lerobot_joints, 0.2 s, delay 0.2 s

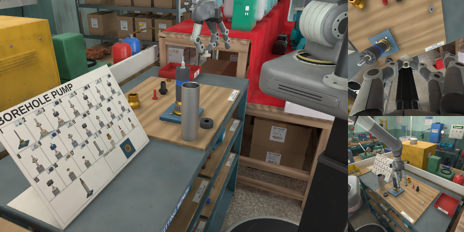R joints -58 19 -60 123 3 57 65, 480 23 270, 0 -5 -100, -5 -100 5, 15, tips 0 -20 176, 30 97 175, 0 19 178, -30 97 175. Torso joints 880. Base. Camera -238 860 546, 65 -60 -47, -68 -73 0
{"j1.pos": -58.0, "j2.pos": 18.7, "j3.pos": -59.6, "j4.pos": 123.2, "j5.pos": 3.1, "j6.pos": 56.6, "j7.pos": 65.2, "grip.pos": 10, "thumb_x.pos": 0.0, "thumb_y.pos": -19.5, "thumb_z.pos": 175.5, "index_x.pos": 30.3, "index_y.pos": 96.9, "index_z.pos": 175.5, "middle_x.pos": 0.0, "middle_y.pos": 18.6, "middle_z.pos": 177.8, "ring_x.pos": -30.3, "ring_y.pos": 96.7, "ring_z.pos": 175.2, "t1.pos": 879.9, "forward.pos": 0.0, "left.pos": 0.0, "turn_left.pos": 0.0}

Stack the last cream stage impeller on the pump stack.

{"j1.pos": -62.7, "j2.pos": 18.0, "j3.pos": -64.9, "j4.pos": 112.9, "j5.pos": -4.4, "j6.pos": 71.3, "j7.pos": 71.3, "grip.pos": 0, "thumb_x.pos": 0.0, "thumb_y.pos": -15.1, "thumb_z.pos": 173.9, "index_x.pos": 30.3, "index_y.pos": 97.6, "index_z.pos": 174.9, "middle_x.pos": 0.0, "middle_y.pos": 11.0, "middle_z.pos": 175.4, "ring_x.pos": -30.3, "ring_y.pos": 96.5, "ring_z.pos": 175.0, "t1.pos": 880.3, "forward.pos": 0.1, "left.pos": 0.0, "turn_left.pos": 0.0}
